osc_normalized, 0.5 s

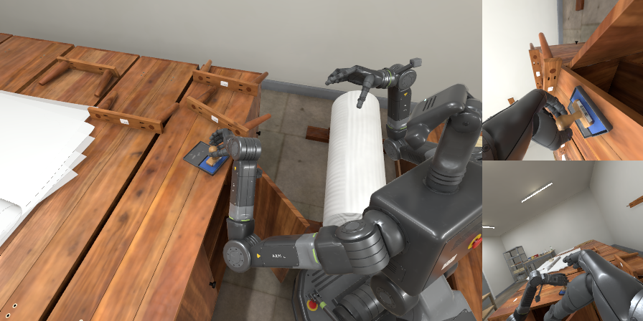R 467 -56 652, -26 93 -27, 83 36 42, 96, tips 15 -12 123, 21 106 124, 4 106 125, -13 107 122, -28 104 102. L 624 342 445, 53 60 -60, -62 76 20, 23, tips 15 -26 124, 20 -64 126, 4 -65 125, -13 -59 121, -28 -61 109. Camera 41 576 1182, 53 -31 -79, -51 -86 0

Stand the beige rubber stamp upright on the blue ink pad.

[0.000, 0.000, 0.000, 0.000, 0.000, 0.000, -0.51, 0.001, 0.104, 0.006, -0.001, -0.107, 0.007, 0.000, -0.105, 0.000, 0.000, -0.107, 0.000, 0.003, -0.069, 0.036, 0.000, 0.000, 0.000, 0.000, 0.000, 0.000, 0.46, -0.014, 0.142, 0.039, 0.002, -0.087, 0.026, -0.004, -0.054, 0.020, 0.000, -0.012, 0.000, 0.000, -0.015, 0.000]
